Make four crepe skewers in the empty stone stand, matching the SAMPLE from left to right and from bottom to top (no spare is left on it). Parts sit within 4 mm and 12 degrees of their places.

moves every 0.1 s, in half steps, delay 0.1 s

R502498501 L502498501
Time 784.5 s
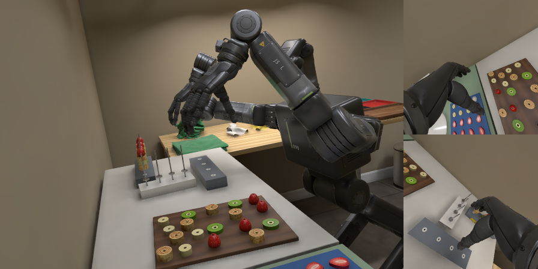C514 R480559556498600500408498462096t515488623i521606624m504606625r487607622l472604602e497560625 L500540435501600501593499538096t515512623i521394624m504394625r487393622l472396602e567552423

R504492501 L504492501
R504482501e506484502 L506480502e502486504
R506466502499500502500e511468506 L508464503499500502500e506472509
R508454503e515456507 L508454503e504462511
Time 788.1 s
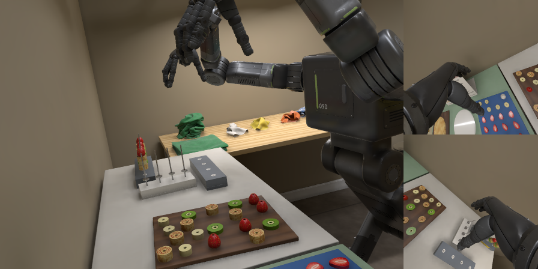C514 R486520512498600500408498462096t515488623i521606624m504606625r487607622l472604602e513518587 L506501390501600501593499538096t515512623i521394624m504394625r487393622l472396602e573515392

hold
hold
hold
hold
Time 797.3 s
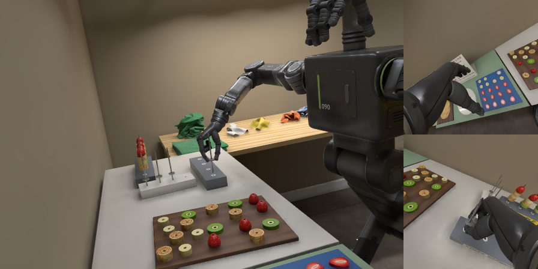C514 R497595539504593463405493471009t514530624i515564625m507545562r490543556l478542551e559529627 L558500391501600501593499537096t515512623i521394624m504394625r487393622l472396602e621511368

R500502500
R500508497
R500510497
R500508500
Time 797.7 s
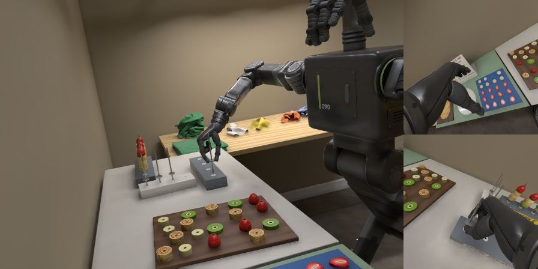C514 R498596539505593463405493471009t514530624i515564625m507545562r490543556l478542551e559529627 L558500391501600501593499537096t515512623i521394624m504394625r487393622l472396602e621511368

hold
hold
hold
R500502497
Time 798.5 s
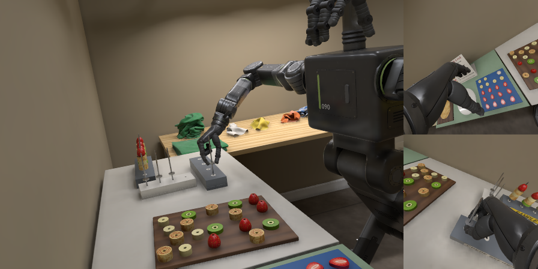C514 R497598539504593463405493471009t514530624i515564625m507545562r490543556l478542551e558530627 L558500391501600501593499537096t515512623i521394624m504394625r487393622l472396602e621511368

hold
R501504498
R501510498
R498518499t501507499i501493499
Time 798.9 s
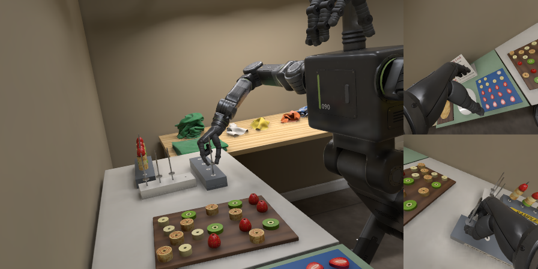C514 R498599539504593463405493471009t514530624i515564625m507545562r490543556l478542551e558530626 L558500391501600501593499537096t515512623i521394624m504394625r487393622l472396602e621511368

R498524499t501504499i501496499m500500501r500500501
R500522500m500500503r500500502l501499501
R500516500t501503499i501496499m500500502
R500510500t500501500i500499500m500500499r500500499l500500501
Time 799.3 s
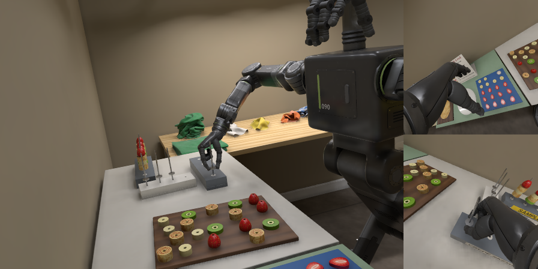C514 R497604539505593463405493471010t515530624i516565625m507544564r490543557l478541552e556532626 L558500391501600501593499537096t515512623i521394624m504394625r487393622l472396602e621511368

Rt499500500i499500500l500501499
R498500499t500499500i500501500
Rt500498500i500502500
Rt500498500i500503500
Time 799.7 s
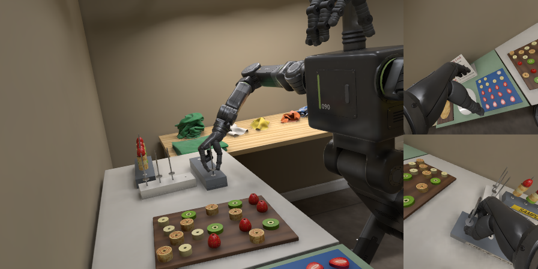C514 R497605539505593463405493471012t514528624i515566625m507545563r490542556l478542551e556532626 L558500391501600501593499537096t515512623i521394624m504394625r487393622l472396602e621511368

Rt500495500i500505500m500500502r500500501l500499501
Rt501494500i500505500m500499506r500500503l500500503
Rm500498507r500499503l500499504
R500496500m500499507r500498506l501498506
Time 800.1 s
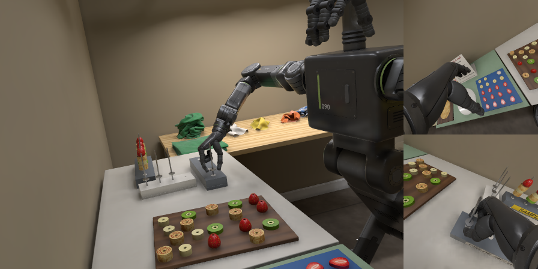C514 R497605539505593463405493471019t514524624i515571625m507544565r490542558l478542552e556532626 L558500391501600501593499537096t515512623i521394624m504394625r487393622l472396602e621511368

R500476500t500494500i500506500m500500505l501498503
R500452497t500494500i500506500m500501504r500499505l500500502
R500426497r500500502l500500502
R499406494r500500502e521488509
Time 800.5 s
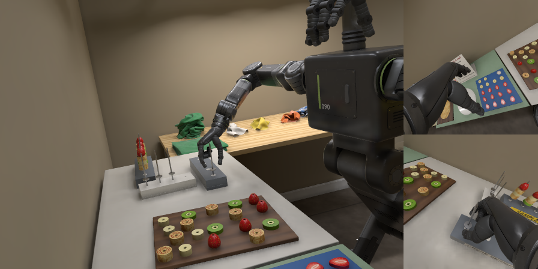C514 R497598539504593463405493471028t515517624i515577625m507543574r490540565l478540558e557531626 L558500391501600501593499537096t515512623i521394624m504394625r487393622l472396602e621511368

R501400486500498497500
R499404472500496497500l501499501
R495436444501494498500
R490470414501492498500
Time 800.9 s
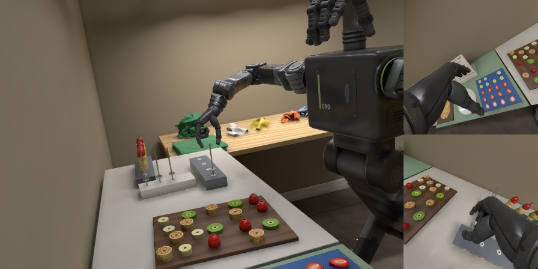C514 R497578535506593463405494469030t515516624i515578625m507544574r490540566l479539560e559529627 L558500391501600501593499537096t515512623i521394624m504394625r487393622l472396602e621511368

R488508400501492498500
R488532400501494498500
R493546404500492497500
R495550411498492499500e430544434
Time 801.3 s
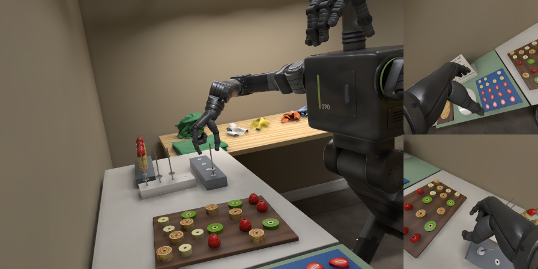C514 R496579517509593464407495465030t515516624i515578625m507544574r490540566l479539560e540539617 L558500391501600501593499537096t515512623i521394624m504394625r487393622l472396602e621511368

R496556414500494500500
R494558412500494500500
R494558415501494498500
R495556421501494498500
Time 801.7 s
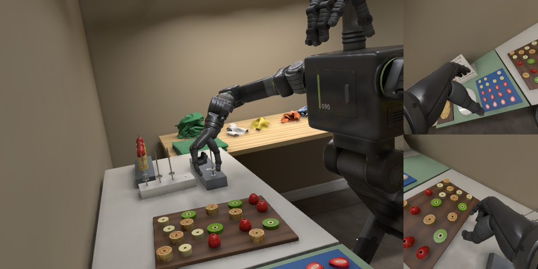C514 R494593495513593465409497459030t515516624i515578625m507544574r490540566l479539560e526549602 L558500391501600501593499537096t515512623i521394624m504394625r487393622l472396602e621511368

R495550431500494500500
R496542446500496500500
R496528462500496500500
R498518476
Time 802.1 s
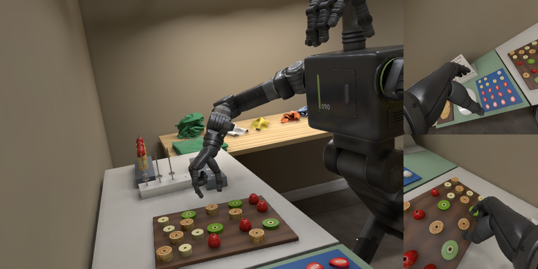C514 R493603481515593466411498455030t515516624i515578625m507544574r490540566l479539560e519558588 L557500390501600501593499537096t515512623i521394624m504394625r487393622l472396602e621511368

R500508490
hold
R502498501
hold
hold
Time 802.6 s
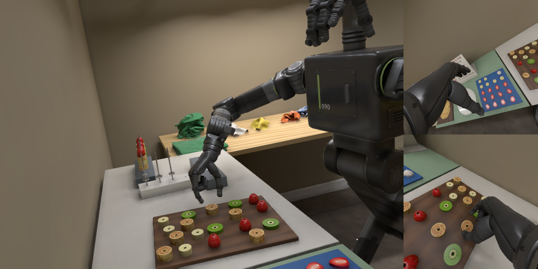C514 R493605479515593466411498454030t515516624i515578625m507544574r490540566l479539560e518560584 L557500390501600501593499537096t515512623i521394624m504394625r487393622l472396602e621511368

hold
R502498504
R501498506
hold
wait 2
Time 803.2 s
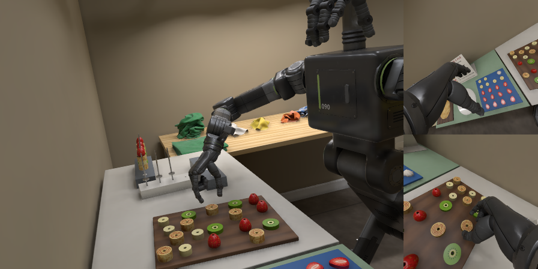C514 R493605479515593466411498455030t515516624i515578625m507544574r490540566l479539560e518560585 L557500390501600501593499537096t515512623i521394624m504394625r487393622l472396602e621511367

R500512503
R498528506
R499536504
R499534502
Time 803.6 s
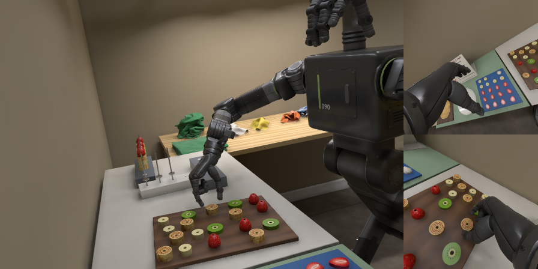C514 R493609480515593466411498455030t515516624i515578625m507544574r490540566l479539560e519561585 L558500390501600501593499537096t515512623i521394624m504394625r487393622l472396602e621511367

R502528501
R499518502t500503500i500497500
R502510501t500508500i500492500
R502504501t500512500i500488500
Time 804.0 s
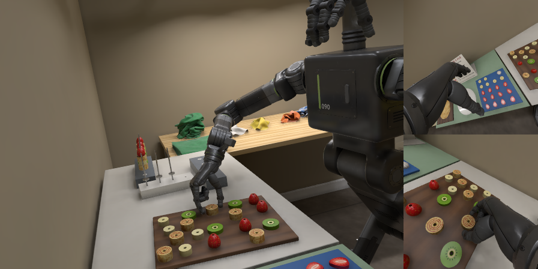C514 R493615480515593466411498455028t515517624i515576625m507544574r490540566l479539560e520564585 L557500390501600501593499537096t515512623i521394624m504394625r487393622l472396602e621511367

Rt500502500i500498500
Rt501505499i501495499m500500498r500500498l500501498
Rt501509498i502490497m500500497r500500497l501500497
Rt501510498m500500497r500500497l501500497
Rt501511498i501489498m500500497r500500497l501500497
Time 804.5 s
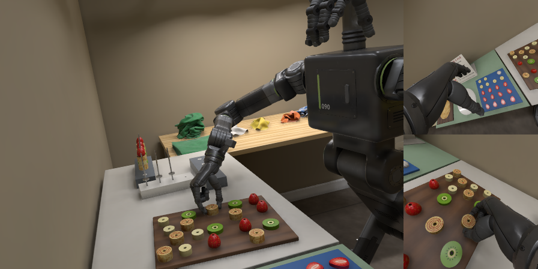C514 R493615480515593466411498455020t515522624i516570625m507544572r490540564l479539558e520564585 L557500390501600501593499537096t515512623i521394624m504394625r487393622l472396602e621511368

Rm500500497r500500497
R500494503t500506499i500495499m500500497r500500497l500500498
R501474506t500505499i500496499m500500497r500501497l500500498
R502452514m500500497l500501499
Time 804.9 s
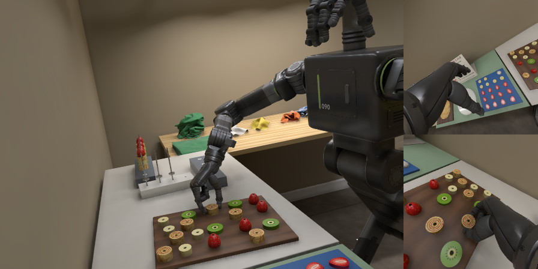C514 R493614480515593466411498455020t515522624i515571625m507544568r490540560l479539555e520564585 L557500390501600501593499537096t515512623i521394624m504394625r487393622l472396602e621511367

R504432538500502500500m500500499r500502499
R505418559
R507418573500502500500i501494499
R508422582500504500500t500506499i501493499
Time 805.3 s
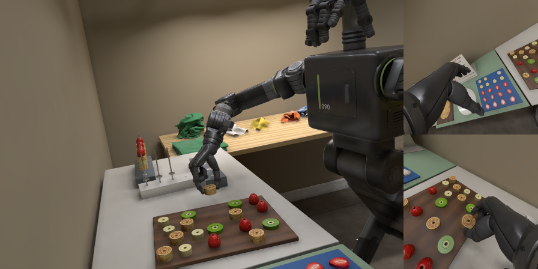C514 R493599489515593466410498456020t515522624i515571625m507544566r490542559l479540554e521557592 L557500390501600501593499537096t515512623i521394624m504394625r487393622l472396602e621511367

R509430587t500508499i501492499m500501499r499501499l500501499
R506434590498502499500t501509498i501491498m500501498r499501498l500501498
R505438595498504499500t501510498i501490498m500501498
R507442596501504498500t501511498i501489498m500500498r500501498
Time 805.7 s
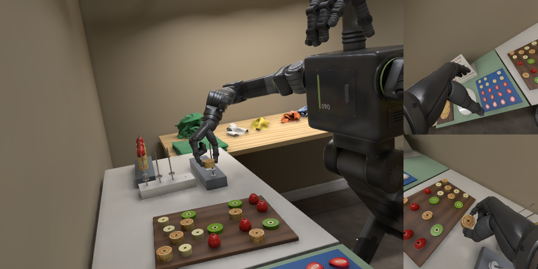C514 R495585508513593465409497458020t515523624i515570625m507545565r490543557l478541552e530545608 L557500391501600501593499537096t515512623i521394624m504394625r487393622l472396602e621511367

R507448596501504498500l500500499
R509456597500504500500m500500499
R508472589
R504484576500502500500t500509498i501491498
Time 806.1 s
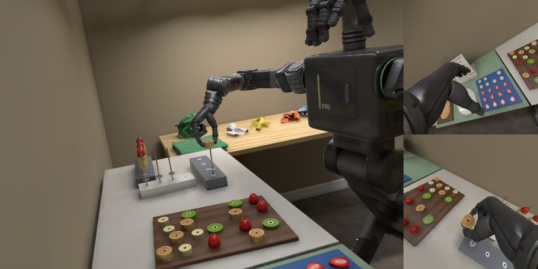C514 R497575528512593465408497461020t515523624i515570625m507545563r490543556l478541551e548534622 L558500391501600501593499537096t515512623i521394624m504394625r487393622l472396602e621511367

R503496555t500508499i501492499
R500500536501502498500t500504499i501496499
R499502517m500500502r500499502l501500501
Rl501500502
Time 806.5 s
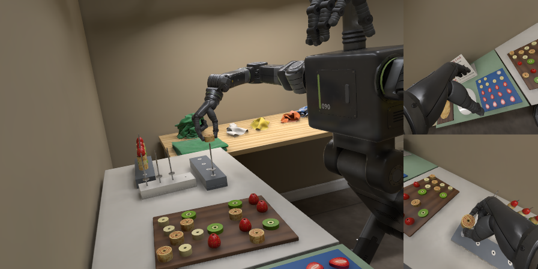C514 R497574539512593465407498462021t515522624i515571625m507545563r490543556l478541551e560529627 L558500391501600501593499537096t515512623i521394624m504394625r487393622l472396602e621511367

Rm500499503r500499502l501499502
hold
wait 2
R500498497
R498498496
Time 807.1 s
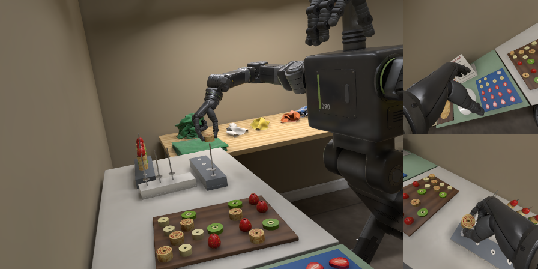C514 R497574539512593465407498462020t515522624i515571625m507544567r490542559l479540553e560528627 L558500391501600501593499537096t515512623i521394624m504394625r487393622l472396602e621511367

hold
hold
hold
R500502500
R498504499
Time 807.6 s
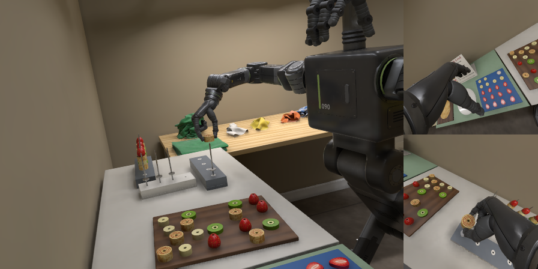C514 R497574539512593465407498462020t515522624i515571625m507544567r490542559l479540553e560529627 L558500391501600501593499537096t515512623i521394624m504394625r487393622l472396602e621511368

R498508499
R498510499
R500510500
R500510500
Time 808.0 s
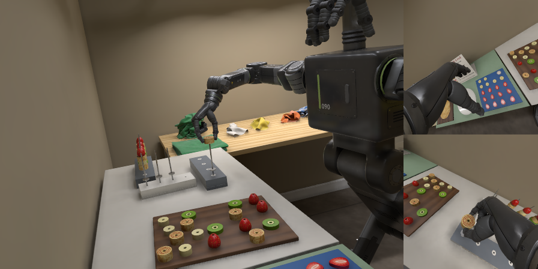C514 R497576539512593465407498462020t515522624i515571625m507544567r490542559l479540553e559529627 L558500391501600501593499537096t515512623i521394624m504394625r487393622l472396602e621511368

hold
hold
hold
R500516500
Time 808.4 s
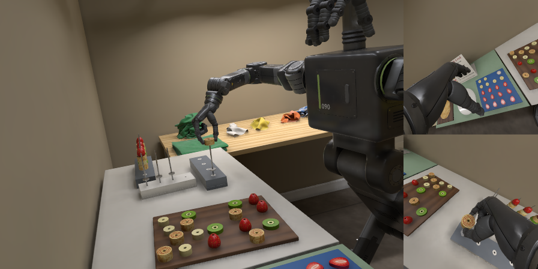C514 R497577539512593465407498462020t515522624i515571625m507544567r490542559l479540553e559529627 L558500391501600501593499537096t515512623i521394624m504394625r487393622l472396602e621511368

R499538502
R498558506
R497572508
R498576506
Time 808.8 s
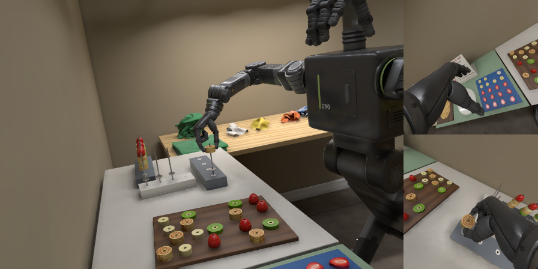C514 R497587540512593465407498462020t515522624i515571625m507544567r490542559l479540553e559529627 L558500391501600501593499537096t515512623i521394624m504394625r487393622l472396602e621511367

R499570504t501505499i500495499r500500501
R499552502t501507499i500494499
R500532500t501504500i500497500r499500500
R500514500t500501500i501499500r500500499
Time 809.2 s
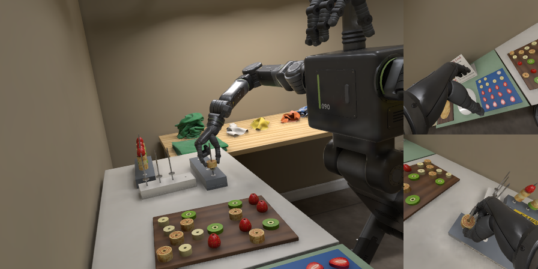C514 R496600541512593465407498462020t515523624i515571625m507544567r490542559l479540553e556531626 L558500391501600501593499537096t515512623i521394624m504394625r487393622l472396602e621511367

R500504500t500499500i501500500
Rt499498500i500501500
Rt500498500i500502500
Rt500497500i500503500
Rt500497500i500504500m500500502r500500502l500500501
